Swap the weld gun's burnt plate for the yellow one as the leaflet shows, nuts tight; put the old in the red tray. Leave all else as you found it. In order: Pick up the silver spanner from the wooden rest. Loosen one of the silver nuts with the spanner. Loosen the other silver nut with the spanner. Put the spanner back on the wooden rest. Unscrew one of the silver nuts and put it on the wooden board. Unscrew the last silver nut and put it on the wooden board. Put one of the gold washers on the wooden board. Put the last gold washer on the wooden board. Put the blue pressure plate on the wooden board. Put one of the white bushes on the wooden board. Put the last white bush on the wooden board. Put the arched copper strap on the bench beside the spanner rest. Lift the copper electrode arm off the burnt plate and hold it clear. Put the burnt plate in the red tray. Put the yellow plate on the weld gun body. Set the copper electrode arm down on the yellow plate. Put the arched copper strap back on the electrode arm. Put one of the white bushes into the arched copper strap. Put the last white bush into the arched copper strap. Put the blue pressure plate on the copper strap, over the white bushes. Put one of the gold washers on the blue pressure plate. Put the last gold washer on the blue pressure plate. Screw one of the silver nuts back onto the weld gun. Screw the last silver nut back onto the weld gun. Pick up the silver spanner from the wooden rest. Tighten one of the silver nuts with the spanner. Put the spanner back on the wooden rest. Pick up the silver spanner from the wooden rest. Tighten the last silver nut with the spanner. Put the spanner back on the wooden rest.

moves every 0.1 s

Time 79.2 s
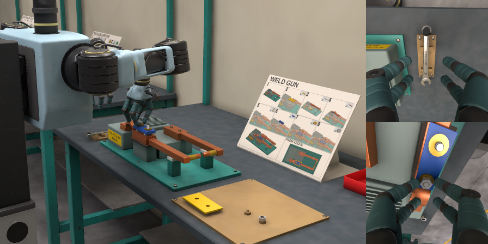C516 R461623681489599512427500432021t518481631i519519631m481518631r481481631e492557602 L421623737501600504447497585049t519533631i519468631m481468631r481533631e351555705

R508499503501578501500
R509499501501578501500
R510500498500578501500t500504500i500496500m500496500r500504500
R510499496500578500500
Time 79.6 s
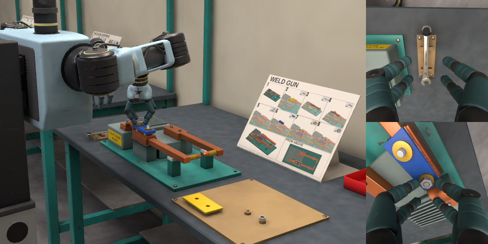C516 R464623682502598517401500514020t518482631i519519631m481518631r481482631e491552602 L421623737501600504447497585049t519533631i519468631m481468631r481533631e351555705

R507499496500551500500t501500500i500499500m500499500r500499500
R500499499501504500500t500501499i500496498m500496498r500503499
R495500500500460500500t500507497i500489496m500490496r500510496
R492500500500434500500t500509497i500486495m500487495r500514495
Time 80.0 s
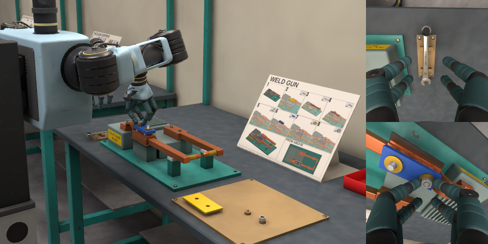C516 R465623682506599516407500538015t519484630i519516630m481513629r481486630e490552603 L421623737501600504447497585049t519533631i519468631m481468631r481533631e351555705

R490499498500425500500
R490499497501423500500m500495498r500505498
R490499495501422500500r500503499
R491499493501422500500
